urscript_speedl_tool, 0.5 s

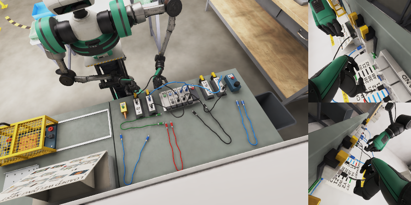R -226 873 516, 27 1 -96, 96 -6 27, 11, tips 17 29 106, 17 66 107, 6 43 74, -10 40 66, -22 39 59. L -15 875 559, 55 24 -80, 82 0 57, 12, tips 17 -28 107, 17 -66 108, 6 -43 74, -10 -40 66, -21 -39 59. Base. Camera 992, -8 89 45, 100 9 0

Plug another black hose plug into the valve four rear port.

speedl(in_tool([-0.086, -0.070, -0.007, 0.02, 0.10, -0.06]), a=5) # right
rq_move(227) # right
set_thumb([0.000, 0.000, 0.000]) # right
set_index([0.000, 0.000, 0.000]) # right
set_middle([0.000, 0.000, 0.000]) # right
set_ring([0.000, 0.000, 0.000]) # right
set_little([0.000, 0.000, 0.000]) # right
speedl(in_tool([0.000, 0.000, 0.000, 0.00, 0.00, 0.00]), a=5) # left
rq_move(224) # left
set_thumb([0.000, 0.000, 0.000]) # left
set_index([0.000, 0.000, 0.000]) # left
set_middle([0.000, 0.000, 0.000]) # left
set_ring([0.000, 0.000, 0.000]) # left
set_little([0.000, 0.000, 0.000]) # left
set_base([0.000, 0.000, 0.000])
